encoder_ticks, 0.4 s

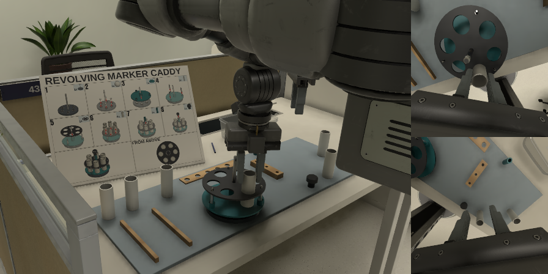R joints 106 40 -114 121 -72 4 125, 450 -270 955, -1 0 -100, 70 -71 -1, 40. L joints 91 -4 -111 105 -69 -4 158, 396 -10 865, 0 0 -100, -64 -77 0, 29. Torso joints 752. Base. Camera -41 581 1268, 64 -66 -39, -71 -70 3
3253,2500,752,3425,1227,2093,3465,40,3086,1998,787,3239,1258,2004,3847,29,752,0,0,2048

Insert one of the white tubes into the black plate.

3258,2499,754,3427,1224,2098,3467,40,3087,1993,771,3234,1275,2003,3845,44,749,0,0,2048
